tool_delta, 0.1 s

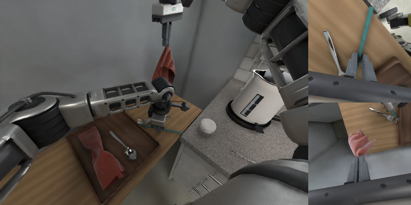R 47 153 495, 0 100 0, -70 0 -71, 1. L 25 426 275, 0 100 1, -24 1 -97, 12. Base. Head -22 45. Camera 443, 0 71 71, 100 0 0

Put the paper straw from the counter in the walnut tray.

R500500500500500500501 L500500500500500500497 B500500500 E500500
